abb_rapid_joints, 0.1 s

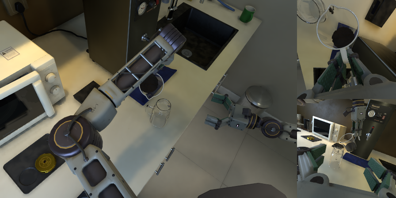R joints 56 67 -82 127 -70 -5 -45, 521 -45 191, 53 84 -13, 85 -53 1, 110. L joints 80 36 -70 90 62 -88 38, 712 160 245, 42 0 -91, 17 98 8, 14. Torso joints 430. Camera 107 366 876, 56 -20 -81, -15 -98 13
T_ROB_R: MoveAbsJ [55.9,66.6,-82.4,126.5,-70.0,-5.1,-45.2], vmax, fine, tool0;
T_ROB_R: g_MoveTo 109.9;
T_ROB_L: MoveAbsJ [80.1,36.4,-69.6,89.7,62.5,-88.1,37.9], vmax, fine, tool0;
T_ROB_L: g_MoveTo 14.0;
Set_torso [430.1];

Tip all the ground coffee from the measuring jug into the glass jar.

T_ROB_L: MoveAbsJ [79.9,35.5,-69.3,92.7,57.0,-87.3,48.9], vmax, fine, tool0;
T_ROB_L: g_MoveTo 0.5;
